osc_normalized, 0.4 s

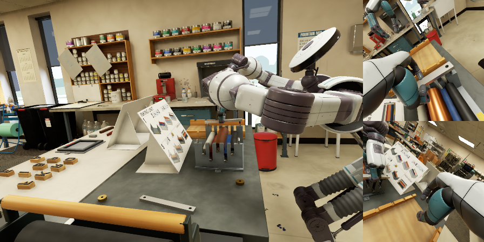R 647 -168 258, 21 14 -97, 81 53 25, 36, tips 21 30 153, 30 86 154, 6 86 154. L 606 99 125, -1 -6 -100, 0 100 -6, 7, tips 25 -38 133, 27 -74 135, 9 -56 79. Base. Camera 494 1222 401, 28 -93 -22, -96 -27 -8

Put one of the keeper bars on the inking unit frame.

[0.000, 0.000, 0.000, 0.000, 0.000, 0.000, 0.40, 0.000, 0.000, 0.000, 0.000, 0.000, 0.000, 0.000, 0.000, 0.000, -0.007, -0.004, -0.006, -0.001, -0.002, -0.007, 1.00, 0.000, 0.000, 0.000, 0.000, 0.000, 0.000, 0.000, 0.000, 0.000, 0.000, 0.000, 0.000]
